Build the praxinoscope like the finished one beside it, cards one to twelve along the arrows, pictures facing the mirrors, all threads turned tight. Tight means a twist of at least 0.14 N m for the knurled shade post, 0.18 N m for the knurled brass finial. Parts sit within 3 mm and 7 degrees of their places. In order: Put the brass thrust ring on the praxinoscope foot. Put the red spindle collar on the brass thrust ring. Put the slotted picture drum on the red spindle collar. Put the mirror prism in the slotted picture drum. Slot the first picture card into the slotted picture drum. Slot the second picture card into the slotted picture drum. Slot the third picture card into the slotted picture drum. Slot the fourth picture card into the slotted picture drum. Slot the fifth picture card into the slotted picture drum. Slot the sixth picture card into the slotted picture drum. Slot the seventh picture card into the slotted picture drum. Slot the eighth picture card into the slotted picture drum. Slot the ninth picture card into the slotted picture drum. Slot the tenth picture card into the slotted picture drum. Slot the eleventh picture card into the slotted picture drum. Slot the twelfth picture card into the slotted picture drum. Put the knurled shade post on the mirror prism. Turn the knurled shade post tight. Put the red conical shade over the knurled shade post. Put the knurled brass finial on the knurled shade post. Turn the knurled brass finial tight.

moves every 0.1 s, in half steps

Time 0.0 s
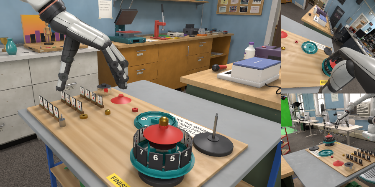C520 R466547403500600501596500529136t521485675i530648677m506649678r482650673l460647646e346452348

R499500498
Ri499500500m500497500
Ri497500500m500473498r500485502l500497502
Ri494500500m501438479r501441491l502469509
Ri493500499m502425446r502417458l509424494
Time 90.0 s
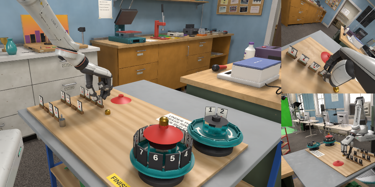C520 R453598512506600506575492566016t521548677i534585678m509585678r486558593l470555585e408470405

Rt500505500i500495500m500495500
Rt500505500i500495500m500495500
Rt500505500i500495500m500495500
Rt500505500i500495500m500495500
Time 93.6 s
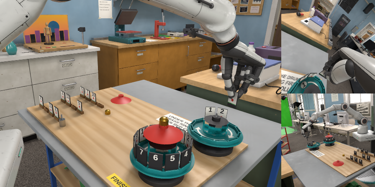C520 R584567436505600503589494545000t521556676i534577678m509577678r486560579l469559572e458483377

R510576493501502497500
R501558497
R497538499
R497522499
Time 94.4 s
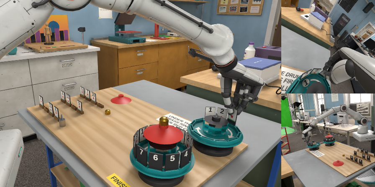C520 R585580436507600503589493545000t521556676i534577678m509577678r486560579l469559572e461488378

hold
R498498496
R499504498502502499500
R499510498
R499516498501502497500
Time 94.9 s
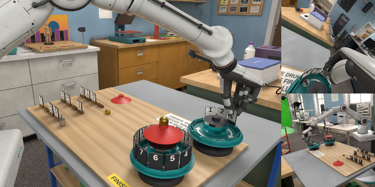C520 R585581436507600504590492544000t521556676i534577678m509577678r486560579l469559572e461488378

R497518499499500498500
R492512506500486500500
R488502515500472500500
R486498516500466500500
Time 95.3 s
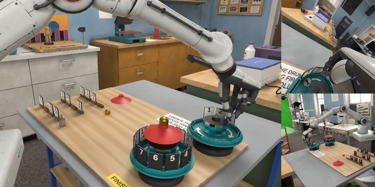C520 R584584438507600504585492552000t521556676i534577678m509577678r486560579l469559572e462489378

R484498517501466502500
R483498515503466501500
R481498516503464501500
R480498515503464501500
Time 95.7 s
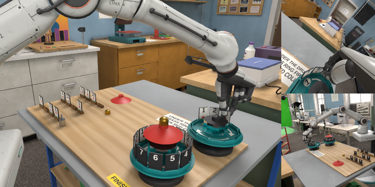C520 R580584442506600506568492573000t521556676i534577678m509577678r486560579l469559572e465492377

R481498512503468501500
R487498505503480501500
R496498500
hold
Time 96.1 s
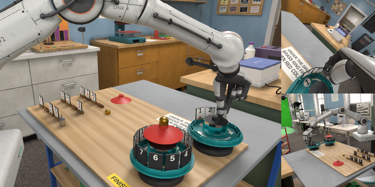C520 R578584444505600507556491583000t521556676i534577678m509577678r486560579l469559572e466494376

hold
hold
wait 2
R496500497
hold
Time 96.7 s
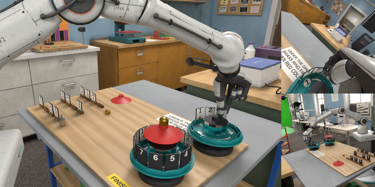C520 R578584444505600508556491582000t521556676i534577678m509577678r486560579l469559572e466494376

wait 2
R497498499t500504499i499497499m500498499
Rt500499500i500499500m500499500
Ri500501500m500501500
R499498498t500499500i500502500m500502500
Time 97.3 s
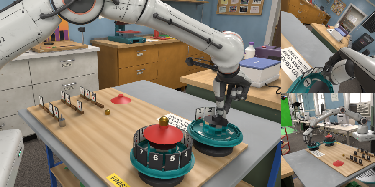C520 R577584444505600508556491582002t521554677i534577678m509577678r486560579l469559572e466494376

Rt500499500i500503500m500503500
Rt500498500i500503500m500503500
Rt500494500i500506500m500506500r500500504l501498505
Rt500495500r500498505
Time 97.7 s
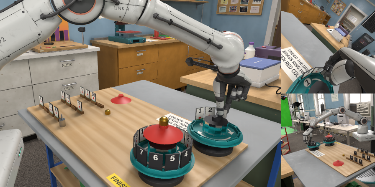C520 R578584444505600508556491582009t521551677i534581678m509582678r486560580l469559573e466494376

Ri500504500r500496506l501498508
Rr500498507
Rl500500504
Rr500501505l500500502
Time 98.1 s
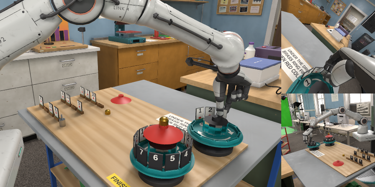C520 R578584444505600508556491582016t521548677i534585678m509585678r486557589l469557581e466494376

R499478498r500500503l500500502
R499446498r500500503
R480432510500502500500l501499502
R448450529
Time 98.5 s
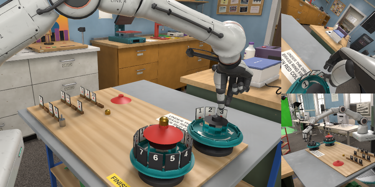C520 R576575444505600508556491582016t521548677i534585678m509585678r486557593l469556583e464490376

R422476549498502501500r500500501
R409494556498504501500
R404504558498504501500
R406508557500504500500
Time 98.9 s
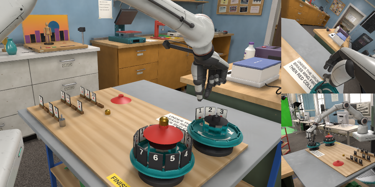C520 R558573456505600507559491580016t521548677i534585678m509585678r486557594l470556584e452478379

R404508558500504500500
R405508556
R404508558499502503500
R408508556501504502500
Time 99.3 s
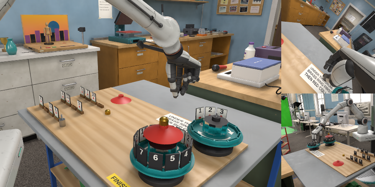C520 R537575470505600507561492579016t521548677i534585678m509585678r486557594l470556584e440471383

R407508555500504500500
R403506552
R401506553500502500500
R402508550501504502500
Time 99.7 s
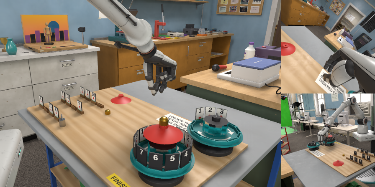C520 R516578482506600507563491577016t521548677i534585678m509585678r486557594l470556584e430466386

R403506548501504502500
R408506545501504502500
R411506541
R412506539499504503500
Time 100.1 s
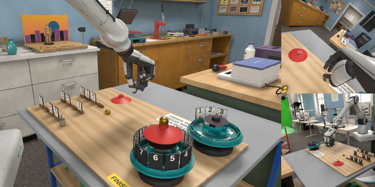C520 R496580492506600507565491575016t521548677i534585678m509585678r486557594l470556584e422464389

R412504539
R406506537500504500500
R400510538500504500500
R397508540500504500500
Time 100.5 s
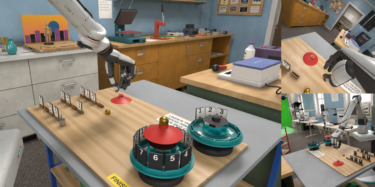C520 R476581501506600506568492573016t521548677i534585678m509585678r486557594l470556584e415463392

R395510536500504500500
R396508533501504502500
R394508534501504502500
R396508533500504500500
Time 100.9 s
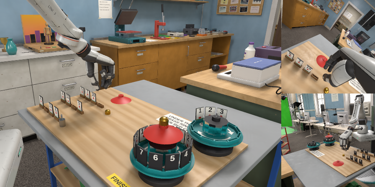C520 R452584510506600506570491571016t521548677i534585678m509585678r486557594l470556584e406464396

R395508532
R393506532499502503500
R397508531499504503500
R397508532501504502500
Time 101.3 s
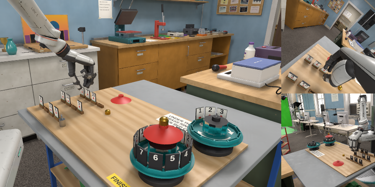C520 R429586517506600506572492569016t521548677i534585678m509585678r486557594l470556584e398466401

R397508532500504500500
R396508533
R405512529500502500500
R436530519501502502500
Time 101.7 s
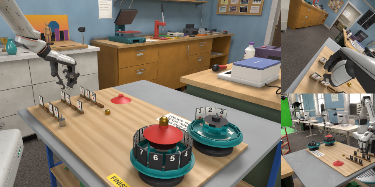C520 R407588525507600505574492566016t521548677i534585678m509585678r486557594l470556584e389471408

R472546507
R496544500
R501528497501500502500
R501514497
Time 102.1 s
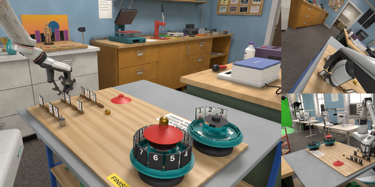C520 R403597526506600505575492566016t521548677i534585678m509585678r486557594l470556584e387476412

R501508497
hold
hold
hold
hold
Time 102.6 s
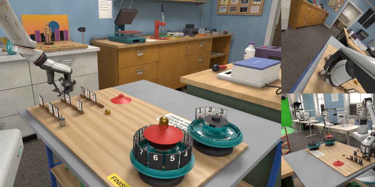C520 R403598526506600505575492566016t521548677i534585678m509585678r486557594l470556584e387476413

hold
R504498498
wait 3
Rt500505500i500495500m500495500
hold
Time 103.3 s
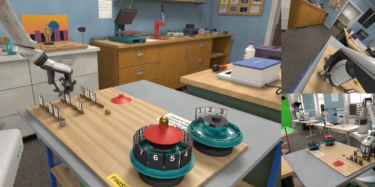C520 R403598526506600505575492566014t521549677i534584678m509584678r486557594l470556584e387476413

Rt500505500i500494500m500495500
Rt500504500i500494500m500495500
Rt500504500i500494500m500495500
Rt500504500i500495500m500495500
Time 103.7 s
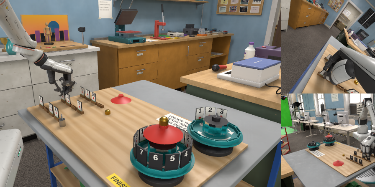C520 R403598526506600505575492566002t521554677i534577679m509577678r486557594l470556584e387476413

Rt501503499i499498499m500499499r500500499
Rt501507497i499498498m499498498r500500497l500500498
Rt501511496i498496498m499497498r500500496l501501496
Rt501510497m500496498r500500496
